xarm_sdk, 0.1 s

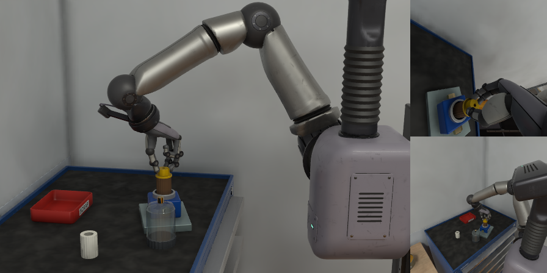R 403 -239 122, 0 0 -100, -77 -64 0, 16, tips 14 26 104, 20 53 105, 4 55 104, -8 34 51. Base. Camera 331 1065 532, -1 -97 -25, -100 1 0
arm.set_servo_cartesian([403.4, -238.8, 121.6, 179.8, -0.1, -50.3])
arm.set_gripper_position(166)
arm.move_thumb(14.2, 25.6, 103.7)
arm.move_index(20.0, 53.3, 104.6)
arm.move_middle(4.1, 54.6, 104.5)
arm.move_ring(-8.2, 34.0, 50.7)
base.move(0.0, 0.0, 0.0)

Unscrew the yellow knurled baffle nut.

arm.set_servo_cartesian([402.4, -238.7, 121.7, 179.8, -0.1, -39.3])
arm.set_gripper_position(11)
arm.move_thumb(16.1, 56.6, 88.7)
arm.move_index(17.5, 38.1, 98.7)
arm.move_middle(4.5, 39.2, 97.3)
arm.move_ring(-8.2, 34.0, 48.7)
base.move(-0.1, 0.0, 0.0)
